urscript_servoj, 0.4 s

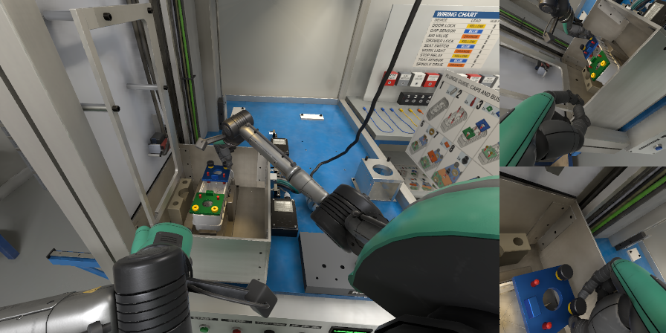R joints 43 30 -20 70 24 -68 8, 639 -359 978, 1 -14 -99, 100 -5 2, 13, tips 15 28 124, 15 66 125, 7 45 63, -10 43 56, -22 42 51. L joints 81 15 -91 130 34 -103 69, 319 -62 1073, 26 25 -93, -83 55 -9, 0, tips 33 -78 95, 29 -110 121, 5 -40 64, -10 -37 59, -22 -38 54. Torso joints 364. Base. Head -36 36. Camera 83 -51 1437, 65 -47 -60, -58 -81 2
servoj([0.7486, 0.5296, -0.3494, 1.2300, 0.4130, -1.1832, 0.1392]) # right
rq_move(221) # right
set_thumb([0.015, 0.028, 0.124]) # right
set_index([0.015, 0.066, 0.125]) # right
set_middle([0.007, 0.045, 0.063]) # right
set_ring([-0.010, 0.043, 0.056]) # right
set_little([-0.022, 0.042, 0.051]) # right
servoj([1.4069, 0.2592, -1.5864, 2.2765, 0.5880, -1.8043, 1.1956]) # left
rq_move(255) # left
set_thumb([0.033, -0.078, 0.095]) # left
set_index([0.029, -0.110, 0.121]) # left
set_middle([0.005, -0.040, 0.064]) # left
set_ring([-0.010, -0.037, 0.059]) # left
set_little([-0.022, -0.038, 0.054]) # left
set_torso([0.364])
set_base([0.000, 0.000, 0.0000])
set_head([-0.6209, 0.6202])

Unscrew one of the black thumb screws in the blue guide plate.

servoj([0.7499, 0.3634, -0.2667, 1.2078, -0.0454, -1.4086, 1.0201]) # right
rq_move(219) # right
set_thumb([0.015, 0.027, 0.124]) # right
set_index([0.015, 0.067, 0.125]) # right
set_middle([0.007, 0.044, 0.069]) # right
set_ring([-0.009, 0.040, 0.059]) # right
set_little([-0.022, 0.041, 0.052]) # right
set_index([0.029, -0.109, 0.121]) # left
set_ring([-0.009, -0.038, 0.060]) # left
set_base([0.000, 0.000, -0.0002])
